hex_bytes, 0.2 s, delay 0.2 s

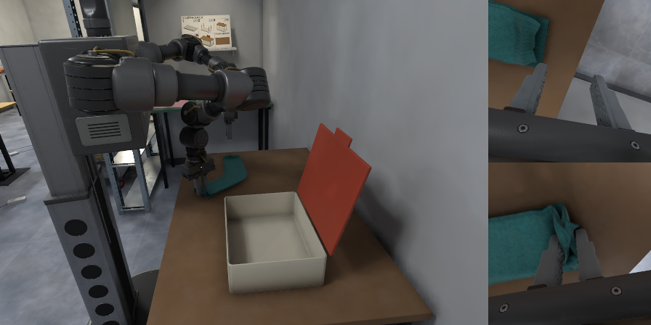R -171 531 895, 3 100 3, -73 4 -68, 16. L -86 453 1269, 1 100 -7, -19 8 98, 50. Base. Camera 546, -1 43 90, 100 3 0

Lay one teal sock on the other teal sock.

7FC7C07FD7DD7FE7FEEF48008008008008008008BA800800800
